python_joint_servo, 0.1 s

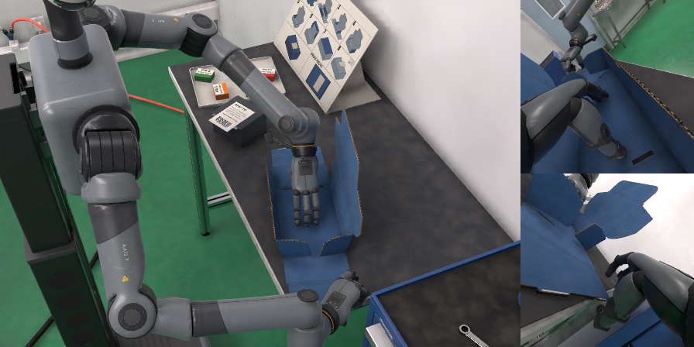R joints -13 37 8 90 107 -41 -91, 515 -396 6, 56 16 -81, 63 56 55, 37, tips 17 9 114, 27 83 116, 6 44 75, -13 40 67. L joints 67 25 -85 76 109 -44 -60, 508 -84 17, 0 -3 -100, 27 96 -3, 96, tips 17 11 121, 29 -105 124, 6 -107 125, -18 -107 121. Torso joints 763. Base. Camera 51 -1138 1271, 22 67 -70, 94 -33 -2
right.servo_j([-0.223, 0.646, 0.148, 1.578, 1.874, -0.708, -1.580])
right.gripper.move(0.037)
right.move_thumb(0.017, 0.009, 0.114)
right.move_index(0.027, 0.083, 0.116)
right.move_middle(0.006, 0.044, 0.075)
right.move_ring(-0.013, 0.040, 0.067)
left.servo_j([1.163, 0.443, -1.482, 1.319, 1.908, -0.764, -1.045])
left.gripper.move(0.096)
left.move_thumb(0.017, 0.011, 0.121)
left.move_index(0.029, -0.105, 0.124)
left.move_middle(0.006, -0.107, 0.125)
left.move_ring(-0.018, -0.107, 0.121)
torso.move(0.763)
base.move(0.000, 0.000, 0.000)

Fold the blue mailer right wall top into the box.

right.servo_j([-0.193, 0.651, 0.138, 1.551, 1.871, -0.721, -1.579])
right.move_thumb(0.017, 0.010, 0.115)
right.move_middle(0.006, 0.044, 0.076)
right.move_ring(-0.013, 0.040, 0.068)
left.servo_j([1.153, 0.429, -1.482, 1.296, 1.912, -0.771, -1.060])
left.gripper.move(0.085)
left.move_thumb(0.017, 0.008, 0.122)
left.move_index(0.029, -0.106, 0.123)
left.move_middle(0.006, -0.104, 0.125)
left.move_ring(-0.017, -0.106, 0.121)
